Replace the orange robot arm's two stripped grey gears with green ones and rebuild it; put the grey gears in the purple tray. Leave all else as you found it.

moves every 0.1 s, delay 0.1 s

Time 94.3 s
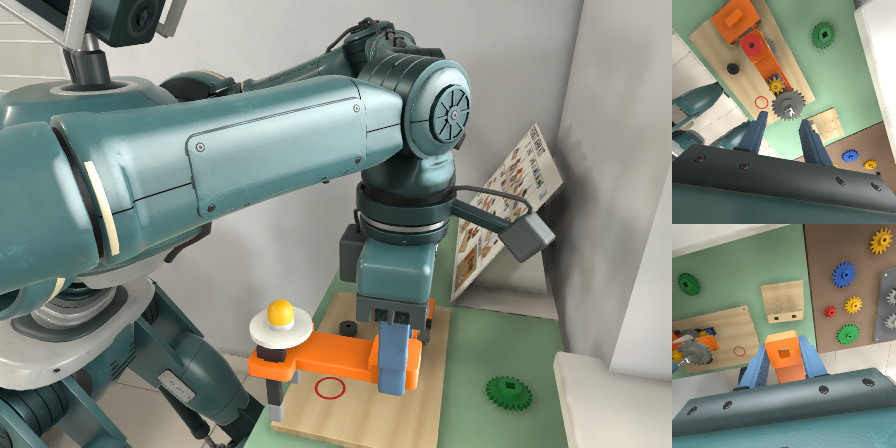C525 R511572329501600500474500403040e449523288 L520576380500600501550501413044e515521456

R501501500 L501509497
L500503499
L500502500
hold
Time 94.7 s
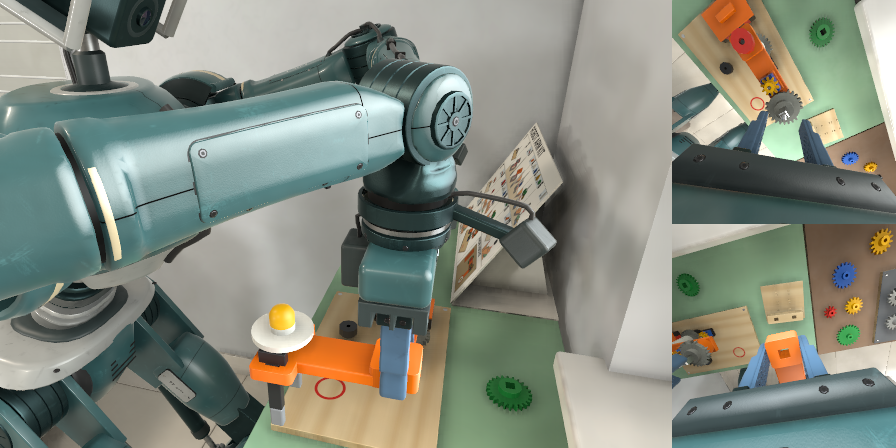C525 R512572329501600500474500403040e449523288 L521579379500600500550500413044e515522454

hold
hold
L501512501
L501524502
L501526502
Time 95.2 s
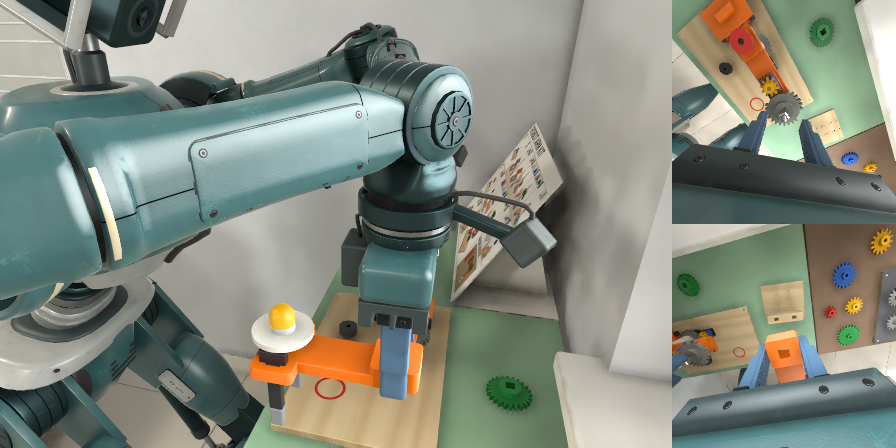C525 R512572329501600500474500403040e449523288 L521581379500600500550500413044e516523455

L501520500500501500500
L501511500
hold
hold
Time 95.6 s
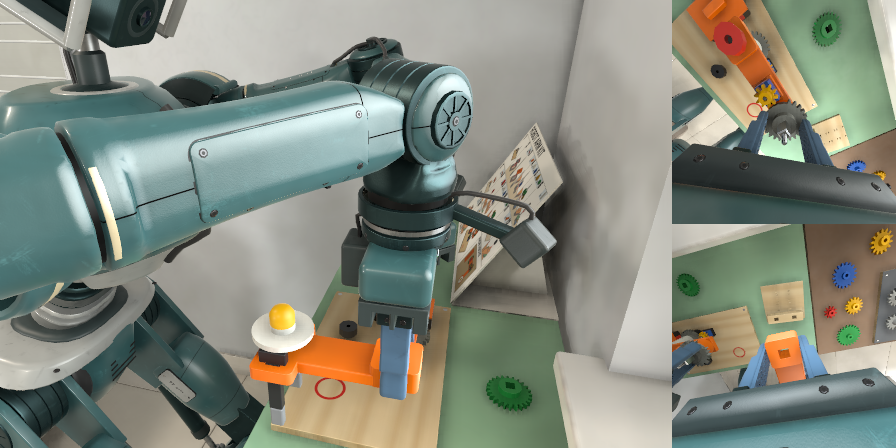C525 R512572329501600500474500403040e449523288 L521590380500600500549500413044e517527455

L500502500500500500477
hold
hold
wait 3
R500500500
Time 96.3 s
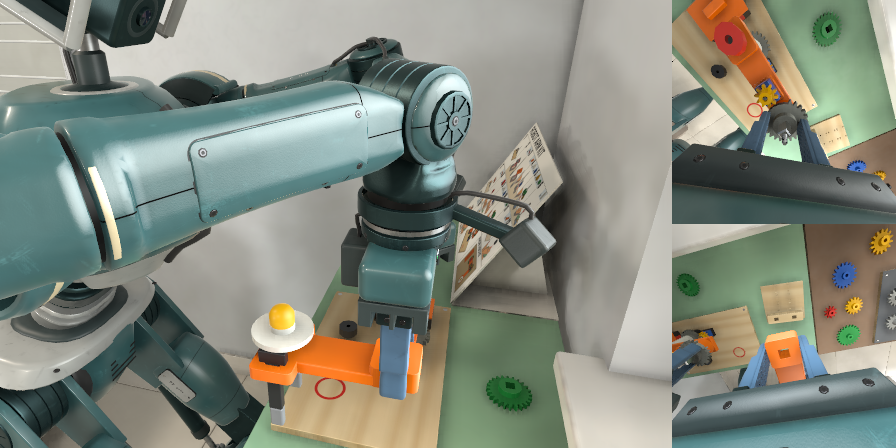C525 R512572329501600500474500403040e449523288 L521590380500600500549500413034e517528455

hold
hold
hold
L499493500
L499484499
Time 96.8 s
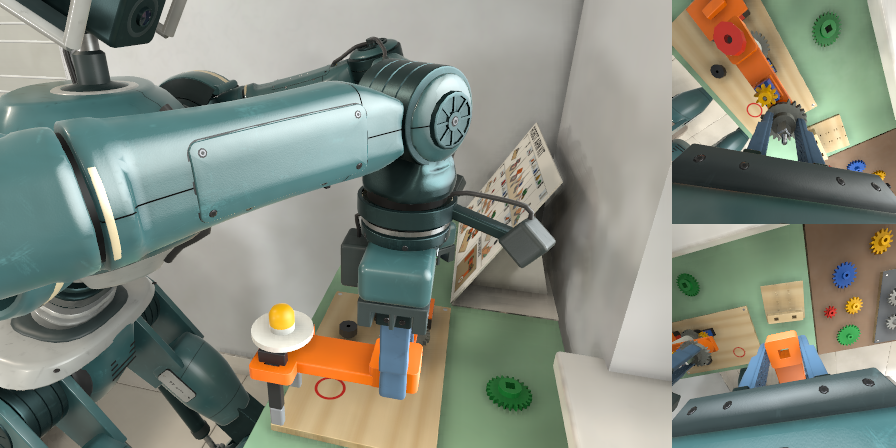C525 R512572329501600500474500403040e449523288 L521590380500600500549500413031e517528455

L499476499
L499475499
L498475499
L499476499e495486499
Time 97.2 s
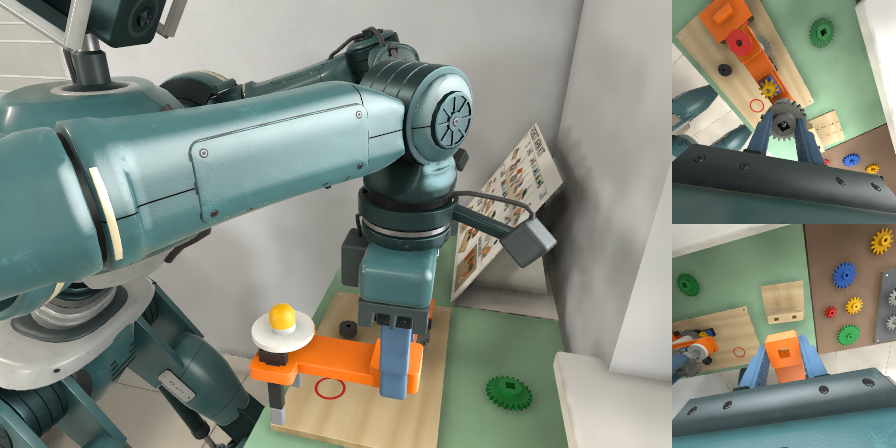C525 R512572329501600500474500403040e449523288 L521580379500600500549500413031e516524455

L501476505
L503477512
L506485522
L507495531
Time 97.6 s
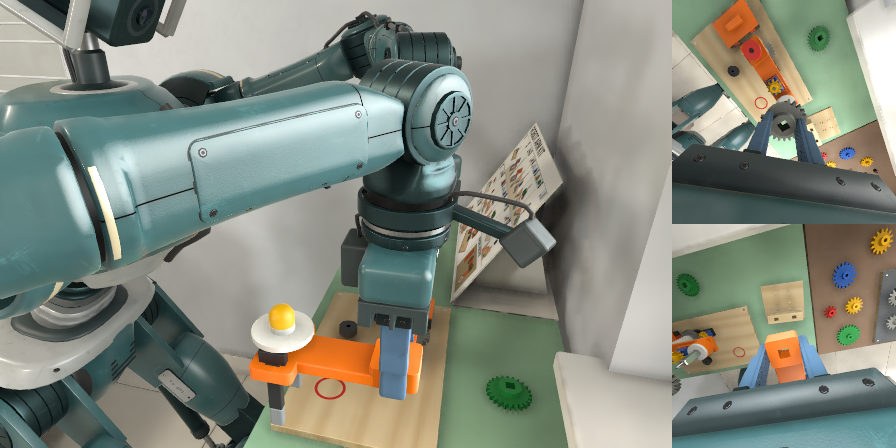C525 R512572329501600500474500403040e449523287 L522570383500600500549500413031e514519457

L508506541
L509514548
L509520551e496511548
L509523552e493513547
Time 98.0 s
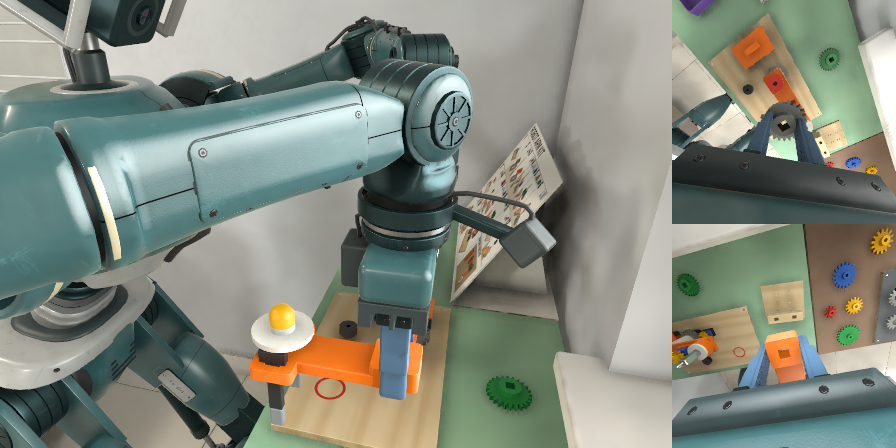C525 R512572329501600500474500403040e449523287 L525574401500600499549499413031e515521473

L509524551e490515547
L509525551
L511524552
L512524553
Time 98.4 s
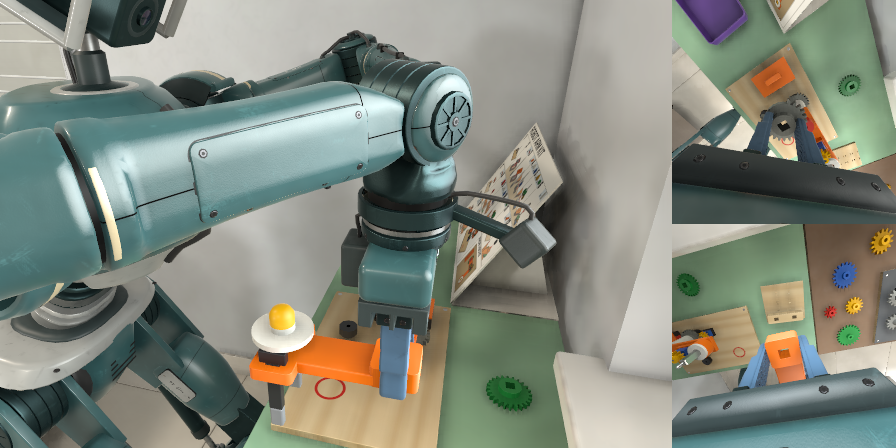C525 R512572329501600500474500403040e449523287 L529584423500600500549499413031e511528493

L511523553
L510522553e476515536
L510524553
L510525553
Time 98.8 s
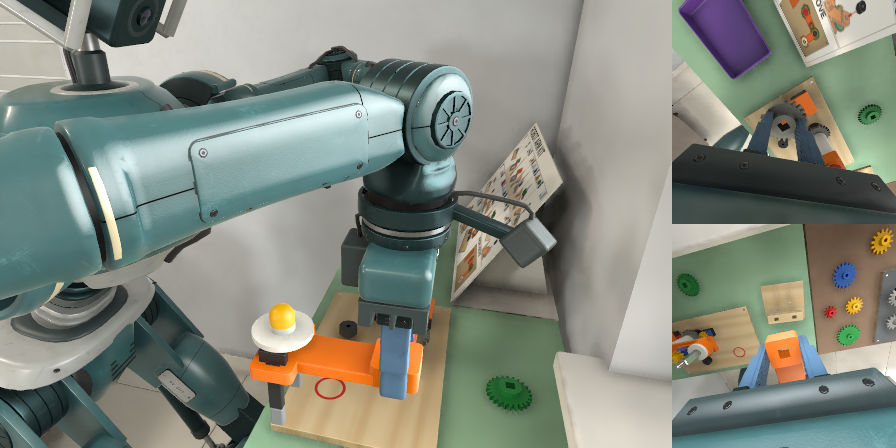C525 R512572329501600500474500403040e449523287 L534594446500600500549500413031e501536511

L510527551
L510529547
L507532542
L504533536
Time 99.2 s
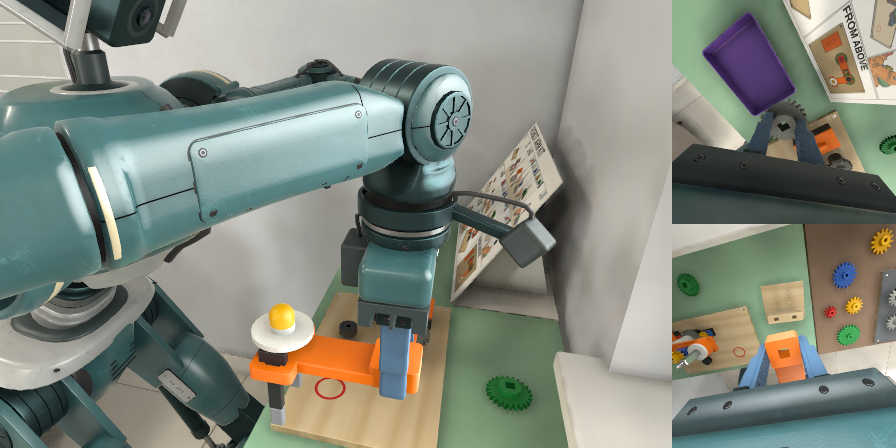C525 R512572329501600500474500403040e449523287 L538606467500600500549500413031e490544523

L502529523
L501523510
L501515503
L501507501
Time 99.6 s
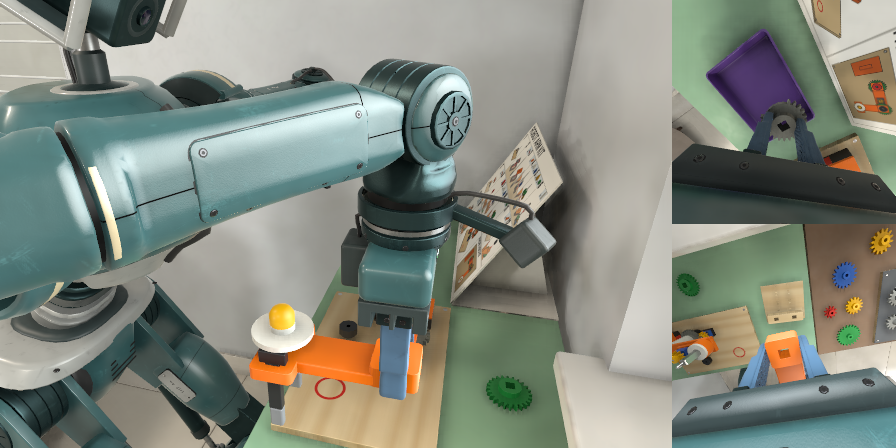C525 R512572329501600500474500403040e449523287 L539618475500600500549500413031e486548527

L500502500
hold
hold
L499512500e501500499
L498523501e503501498
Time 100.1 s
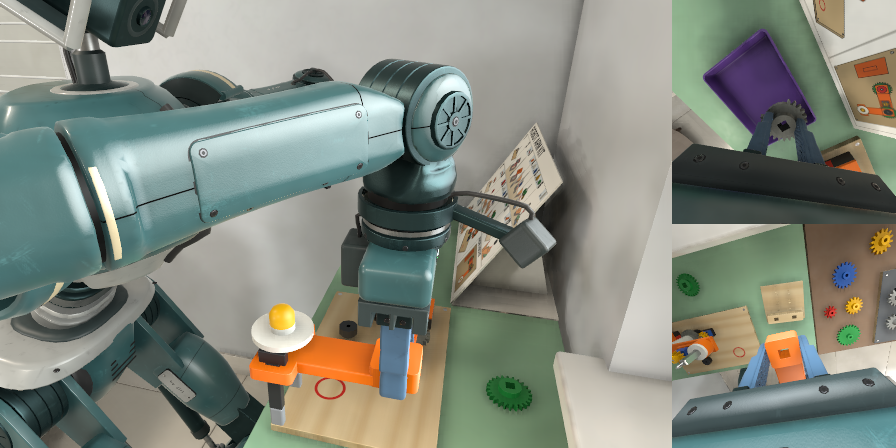C525 R512572329501600500474500403040e449523287 L539619475500600500549500413031e486548527

L498526501
L499522501
L500516500
L501510500500500500515
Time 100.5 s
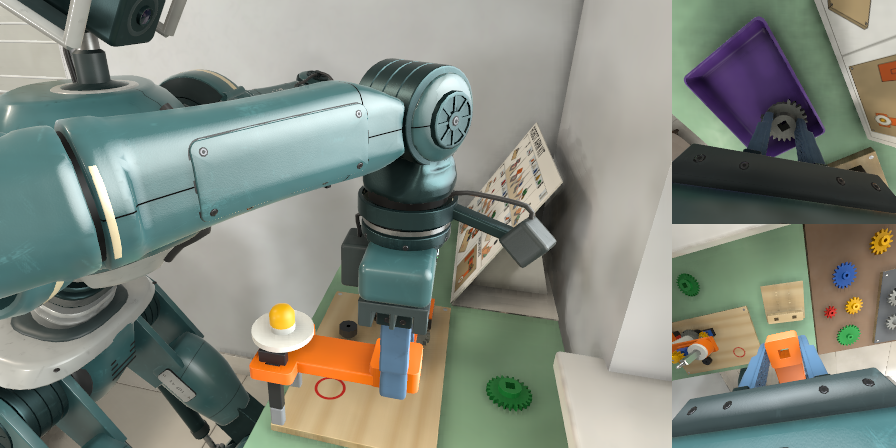C525 R512572329501600500474500403040e449523287 L538628476500600500549500413031e487549525

L500505500500500500509
hold
hold
hold
hold
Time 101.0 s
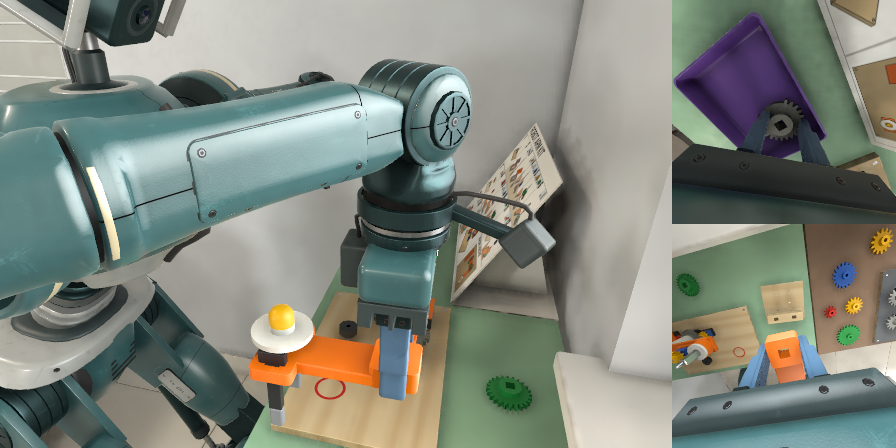C525 R512572329501600500474500403040e449523287 L539631475500600500549500413040e488550525

L499490501
L500476499500500500505
L505466487
L508466474
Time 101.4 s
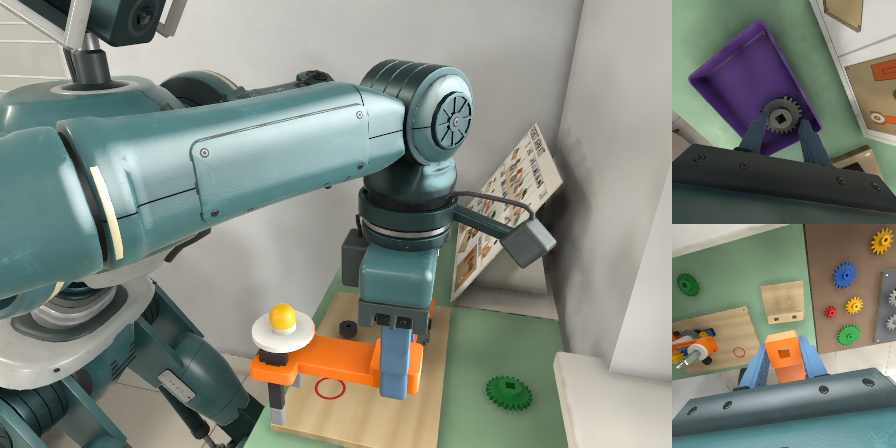C525 R512572329501600500474500403040e449523287 L539624475500600500549500413045e487549526

L511474460e526487479
L513484450e534488470
L514493445e536491464
L514498443e536493458
